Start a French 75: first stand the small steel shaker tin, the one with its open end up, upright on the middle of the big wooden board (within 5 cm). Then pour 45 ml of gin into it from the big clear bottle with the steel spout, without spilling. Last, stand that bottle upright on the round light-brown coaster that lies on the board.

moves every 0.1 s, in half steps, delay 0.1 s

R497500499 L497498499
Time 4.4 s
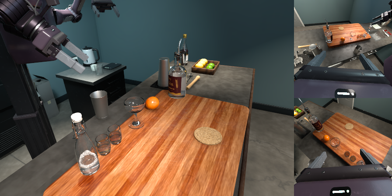C528 R453537377567573515521500402110e422446424 L446512522544558431418493443110e364511608

R497502503500498500500
R496504508500494500500e491494499
R493512515498488501500e481490494
R491518522496480501500e478488491 L496500499
R491524533497474503500e474486488
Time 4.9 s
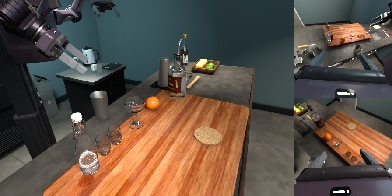C528 R452539379566573519528499404110e420445423 L446512522543558431418493443110e364511608

R489530540495468504500e471486485
R487538547493460505500e486494486
R486542554493456505500
R485546559493454505500
R485546559493454505500
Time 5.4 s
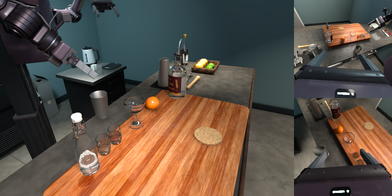C528 R449551394550578538564496423110e419444419 L446512522543558431418493443110e364511608

R484546557493454505500
R482544556495452504500
R481544554496452506500
R481544554493454505500e533524526
R483546553493454505500e531522533
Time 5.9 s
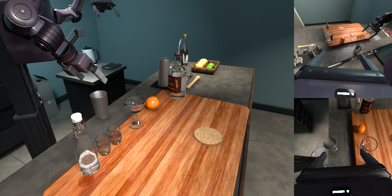C528 R446564410526582551592496460110e429451423 L446512522543558431418493443110e364511608

R483544553493454505500
R484542549493456505500
R484538544495460504500
R486532537494468502500
R489524528494474502500
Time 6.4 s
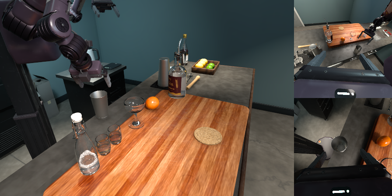C528 R443575422503585552600499496110e436457432 L446512522543558431418493443110e364511608

R490516520497480503500
R494512513498486501500
R496506506
R498502501500498500500
R497500499
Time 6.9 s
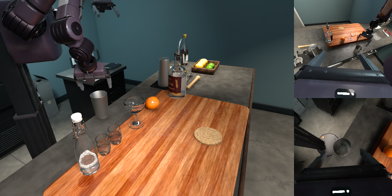C528 R441579427495587549599500510110e438461439 L446512522543558431418493443110e364511608

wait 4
R497498497
hold
hold
R497500499
R496506501
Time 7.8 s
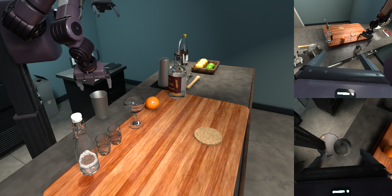C528 R441579427495587550599500510110e438461439 L446512522543558431418493443110e364511608

R493516505
R493530511
R493540517
R492550524e524530496
R491554529
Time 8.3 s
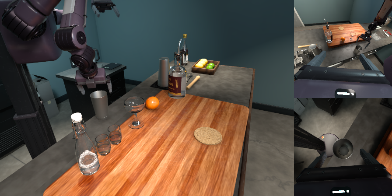C528 R440587430495587550599500510110e442465438 L446512522543558431418493443110e364511608

R493552528
R494546525
R495536521
R497526514e512530515
R496516508e508528523
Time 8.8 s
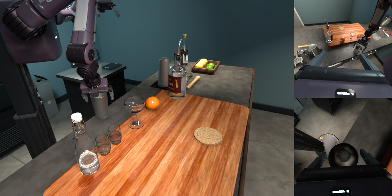C528 R439599438495587550599500510110e448474439 L446512522543558431418493443110e364511608

R497508503e505520519
R498502501e502510512
hold
hold
R497500499500500500460
hold
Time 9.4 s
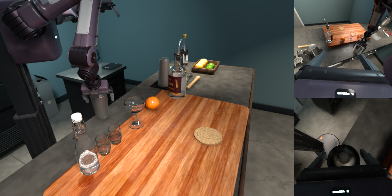C528 R439601439495587549599500510110e449479442 L446512522543558431418493443110e364511608

hold
hold
hold
hold
hold
hold
